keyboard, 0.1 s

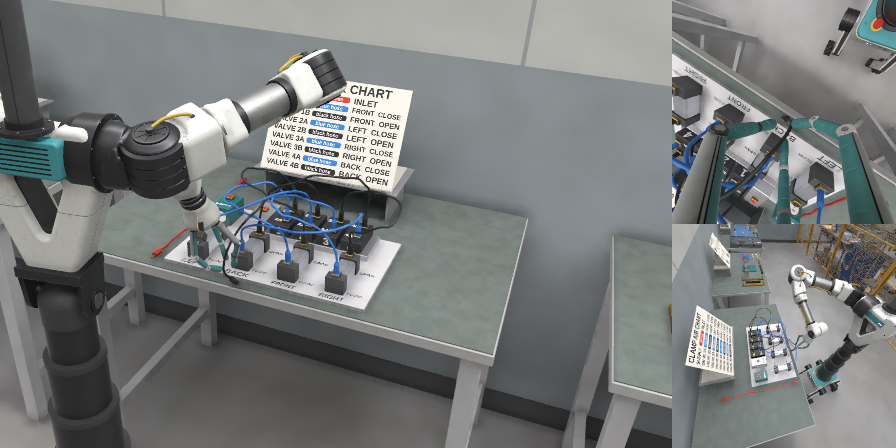R -226 877 1369, 27 93 25, -92 17 36, 27, tips 0 -20 200, 17 10 199, -18 10 200. Base. Camera 1803, 2 48 87, 100 -5 0

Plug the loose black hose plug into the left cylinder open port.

> a2 f3 i3 l3
